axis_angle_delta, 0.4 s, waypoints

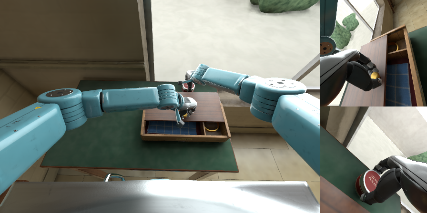R 643 -162 862, 3 0 -100, 100 -2 3, 64, tips 15 7 124, 21 86 125, 4 86 125. L 419 -114 914, 0 0 -100, -56 83 0, 17, tips 15 -30 124, 21 -62 126, 3 -64 125. Base. Head 0 57. Camera 107 0 1459, 55 0 -83, 0 -100 0

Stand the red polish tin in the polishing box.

right position: 0.0 0.0 0.3; gripper: 6.4; thumb: 0.0 0.1 0.1; index: 0.0 0.1 0.0; middle: 0.0 -0.1 0.0
left position: 0.1 0.1 0.1; rotation: -0.42 -0.87 0.25 0.1; gripper: 0.3; thumb: 0.0 -1.6 -0.5; index: -0.1 1.4 -0.5; middle: 0.1 0.6 -0.2
